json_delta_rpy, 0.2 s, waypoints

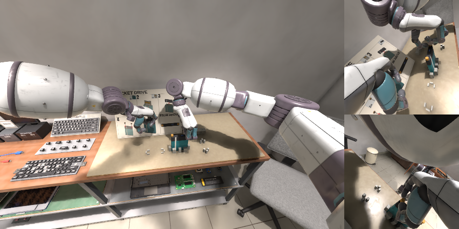R 584 -208 131, 0 0 -100, -99 -10 0, 7, tips 24 39 133, 27 77 135, 9 54 92. L 676 -10 144, 0 0 -100, -60 80 0, 13, tips 24 -34 133, 26 -82 135, 9 -54 93. Camera 204 -23 587, 77 -21 -61, -26 -97 0

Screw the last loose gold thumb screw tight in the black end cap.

{"right": {"position": {"x": -1.0, "y": 0.3, "z": 0.0}, "rotation": {"roll": 0.0, "pitch": 0.0, "yaw": 21.5}, "thumb": {"thumb_x": 0.1, "thumb_y": 0.2, "thumb_z": 0.0}, "index": {"index_x": 0.0, "index_y": 0.1, "index_z": 0.1}, "middle": {"middle_x": -0.7, "middle_y": 0.0, "middle_z": 0.1}}, "left": {"position": {"x": 0.0, "y": 0.2, "z": 0.1}, "rotation": {"roll": -0.1, "pitch": 0.0, "yaw": 0.0}, "index": {"index_x": 0.0, "index_y": -0.7, "index_z": -0.2}, "middle": {"middle_x": 0.0, "middle_y": 0.1, "middle_z": -0.1}}}
